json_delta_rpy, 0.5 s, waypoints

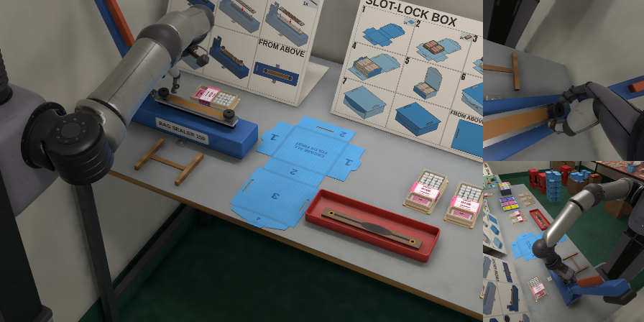R 544 11 96, 0 0 -100, -61 79 0, 34, tips 12 16 104, 20 63 105, 5 63 105, -8 34 55. Camera -685 -938 1239, 64 39 -67, 49 -87 -3

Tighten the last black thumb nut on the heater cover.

{"arm": {"position": {"x": -0.7, "y": 1.0, "z": -1.6}, "rotation": {"roll": -0.3, "pitch": 0.5, "yaw": 15.5}, "thumb": {"thumb_x": -0.7, "thumb_y": -0.7, "thumb_z": 0.0}, "index": {"index_x": 0.0, "index_y": 0.1, "index_z": 0.0}, "middle": {"middle_x": 0.0, "middle_y": -0.1, "middle_z": 0.0}, "ring": {"ring_x": 0.0, "ring_y": 0.0, "ring_z": -0.3}}}
